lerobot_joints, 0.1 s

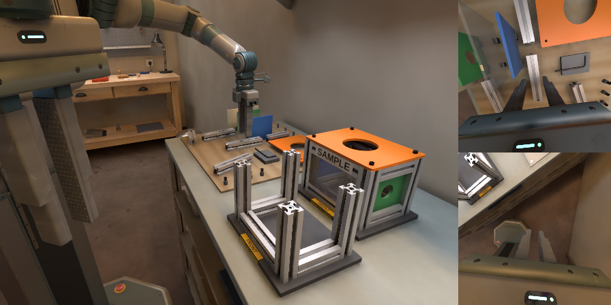R joints 76 57 -69 129 -91 102 -109, 466 -279 273, 0 0 -100, 0 -100 0, 20. L joints 58 84 -86 114 -105 66 74, 413 525 75, 0 0 -100, 65 -76 0, 44. Torso joints 862. Base. Camera 671 -416 422, -30 86 -41, 95 32 -3
{"right_j1.pos": 75.6, "right_j2.pos": 56.7, "right_j3.pos": -68.8, "right_j4.pos": 129.4, "right_j5.pos": -90.6, "right_j6.pos": 101.9, "right_j7.pos": -108.9, "right_grip.pos": 15, "left_j1.pos": 57.9, "left_j2.pos": 84.1, "left_j3.pos": -85.7, "left_j4.pos": 113.8, "left_j5.pos": -105.2, "left_j6.pos": 66.2, "left_j7.pos": 73.6, "left_grip.pos": 34, "t1.pos": 861.7, "forward.pos": 0.0, "left.pos": 0.0, "turn_left.pos": 0.0}

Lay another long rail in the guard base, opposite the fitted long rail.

{"right_j1.pos": 75.6, "right_j2.pos": 56.7, "right_j3.pos": -68.8, "right_j4.pos": 129.4, "right_j5.pos": -90.5, "right_j6.pos": 101.9, "right_j7.pos": -108.9, "right_grip.pos": 15, "left_j1.pos": 57.0, "left_j2.pos": 83.4, "left_j3.pos": -86.1, "left_j4.pos": 113.2, "left_j5.pos": -106.0, "left_j6.pos": 65.1, "left_j7.pos": 73.9, "left_grip.pos": 34, "t1.pos": 861.6, "forward.pos": 0.1, "left.pos": 0.1, "turn_left.pos": 0.0}
